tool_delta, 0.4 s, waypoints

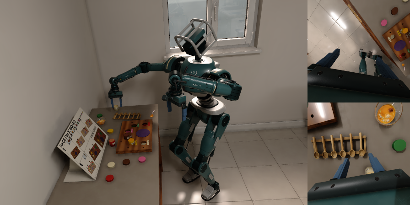R -390 933 1719, 0 97 -26, -100 0 0, 58. L 64 666 1085, 0 100 0, -57 0 82, 110. Base. Camera 1017, -4 47 88, 100 9 0

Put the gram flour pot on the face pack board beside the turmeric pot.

R419529489500500499500 B500500500
